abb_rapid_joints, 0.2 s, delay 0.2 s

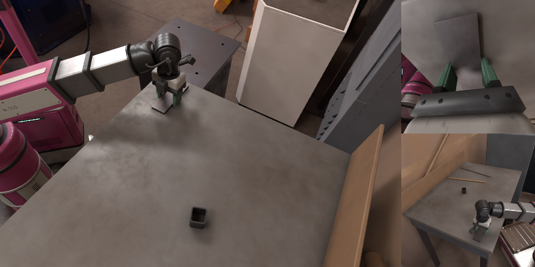R joints -81 109 80 94 0 -109 126, 44 670 12, 0 0 -100, 71 70 0, 50. Camera 665 564 656, -56 21 -80, 26 96 6
MoveAbsJ [-81.1,108.5,79.6,94.0,-0.1,-108.6,126.3], vmax, fine, tool0;
g_MoveTo 49.8;

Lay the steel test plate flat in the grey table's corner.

MoveAbsJ [-81.1,108.5,79.5,93.9,-0.1,-108.6,126.3], vmax, fine, tool0;
g_MoveTo 71.8;
